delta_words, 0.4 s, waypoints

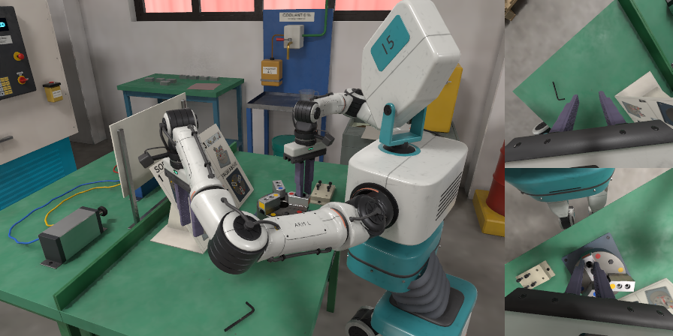R 150 557 1009, 0 100 0, -85 0 -53, 22. L -159 498 741, 0 100 0, -63 0 78, 50. Base. Camera 697, -1 42 91, 100 2 0

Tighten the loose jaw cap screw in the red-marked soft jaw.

R left 1 near 1 ccw 51 L right 0 B500500500
